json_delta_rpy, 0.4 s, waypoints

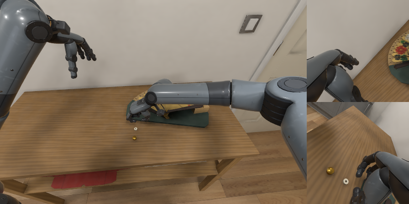R 513 138 58, 0 0 -100, -9 100 0, 11, tips 17 27 108, 26 66 109, 6 44 75, -13 40 67. L 516 320 345, 0 0 -100, -100 0 0, 96, tips 17 13 122, 29 -106 123, 6 -107 125, -18 -107 121. Base. Head 8 45. Camera 130 12 590, 70 10 -71, 14 -99 0

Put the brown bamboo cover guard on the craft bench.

{"right": {"position": {"x": 37.6, "y": -71.6, "z": 43.3}, "rotation": {"roll": 0.0, "pitch": 0.2, "yaw": -24.3}, "grip": 0.12, "thumb": {"thumb_x": -0.7, "thumb_y": -0.4, "thumb_z": -0.5}, "index": {"index_x": -0.1, "index_y": 0.4, "index_z": -0.2}, "middle": {"middle_x": 0.0, "middle_y": 0.0, "middle_z": 0.4}, "ring": {"ring_x": 0.0, "ring_y": 0.0, "ring_z": 0.4}}, "left": {"position": {"x": 0.2, "y": -0.5, "z": 0.2}, "rotation": {"roll": 0.1, "pitch": 0.0, "yaw": 0.0}}}
